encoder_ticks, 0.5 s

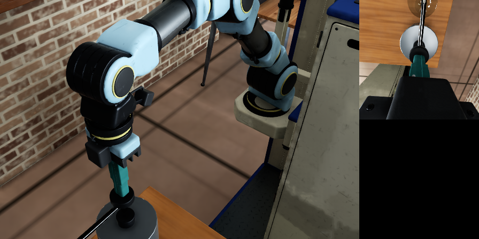R joints 9 34 20 60 -11 88 8, 768 -111 301, 0 0 -100, 0 -100 0, 0. Torso joints 705. Camera 1012 223 820, -58 -47 -67, -63 77 0
2147,2429,2272,2735,1926,3047,2143,0,705

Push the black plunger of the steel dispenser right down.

2151,2429,2270,2777,1926,3006,2146,1,705
